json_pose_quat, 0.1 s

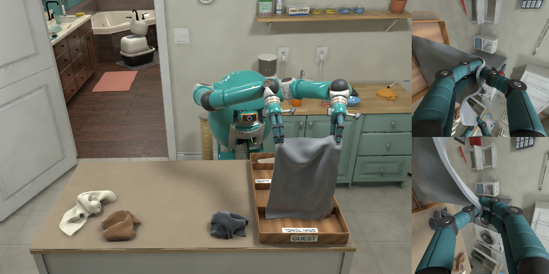R 747 -12 1174, 82 -4 -58, 57 -12 81, 0, tips 0 -7 146, 12 6 147, -12 3 146. L 786 202 1173, 77 -27 -58, 57 -10 81, 0, tips 0 6 143, 12 -6 145, -12 -6 145. Base. Camera 1946 -389 1878, -87 8 -48, 10 99 -3
{"right": {"position": [0.747, -0.012, 1.174], "rotation": [0.319, 0.672, 0.581, 0.331], "gripper": 0.000, "thumb": [0.000, -0.007, 0.146], "index": [0.012, 0.006, 0.147], "middle": [-0.012, 0.003, 0.146]}, "left": {"position": [0.786, 0.202, 1.173], "rotation": [0.389, 0.700, 0.546, 0.247], "gripper": 0.000, "thumb": [0.000, 0.006, 0.143], "index": [0.012, -0.006, 0.145], "middle": [-0.012, -0.006, 0.145]}, "base": [0.000, 0.000, 0.000]}

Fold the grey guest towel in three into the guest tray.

{"right": {"position": [0.762, -0.015, 1.172], "rotation": [0.332, 0.658, 0.581, 0.346], "thumb": [0.000, 0.019, 0.130], "index": [0.012, -0.015, 0.136], "middle": [-0.012, -0.015, 0.137]}, "left": {"position": [0.799, 0.200, 1.172], "rotation": [0.402, 0.688, 0.545, 0.263], "thumb": [0.000, -0.012, 0.133], "index": [0.012, 0.009, 0.138], "middle": [-0.012, 0.007, 0.138]}}
